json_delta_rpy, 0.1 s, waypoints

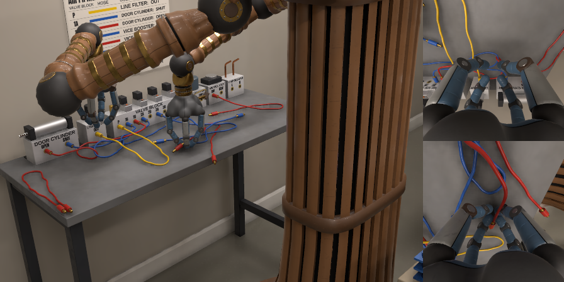R 512 48 24, 0 0 -100, -77 64 0, 14, tips 0 -15 180, 12 4 179, -1 19 176, -16 1 178. L 649 306 148, 5 0 -100, -71 70 -3, 33, tips 0 26 179, 26 0 179, 0 -27 179, -27 0 179. Base. Camera -836 1109 766, 69 -60 -40, -67 -74 -4

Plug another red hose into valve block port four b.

{"right": {"position": {"x": 0.3, "y": 0.3, "z": 0.3}, "rotation": {"roll": -0.1, "pitch": 0.1, "yaw": -0.8}, "grip": 0.17, "thumb": {"thumb_x": 0.0, "thumb_y": -11.0, "thumb_z": -1.0}, "index": {"index_x": 14.0, "index_y": -4.0, "index_z": 0.0}, "middle": {"middle_x": 0.3, "middle_y": 7.8, "middle_z": 3.2}, "ring": {"ring_x": -11.5, "ring_y": -0.6, "ring_z": 2.1}}, "left": {"position": {"x": 0.5, "y": -0.1, "z": -0.3}, "thumb": {"thumb_x": 0.0, "thumb_y": -0.5, "thumb_z": 0.1}, "index": {"index_x": 0.9, "index_y": -0.2, "index_z": 0.0}, "middle": {"middle_x": -0.2, "middle_y": 0.0, "middle_z": -0.1}, "ring": {"ring_x": -0.3, "ring_y": 0.2, "ring_z": 0.1}}, "base": {"forward": 0.0, "left": 0.1, "turn_left": 0.0}}
